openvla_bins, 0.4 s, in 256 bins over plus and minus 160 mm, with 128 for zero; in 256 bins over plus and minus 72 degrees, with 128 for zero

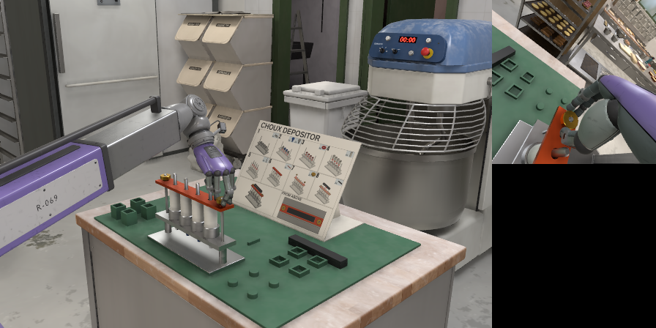R -60 83 1256, 0 95 30, 61 24 -76, 27, tips 15 26 122, 23 68 123, 6 68 123, -9 32 79, -18 32 70. Base. Camera 1550, 0 -95 -30

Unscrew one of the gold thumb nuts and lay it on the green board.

128 128 128 128 129 128 22 129 141 123 127 121 126 127 122 125 128 127 124 130 127 123 128 128 128
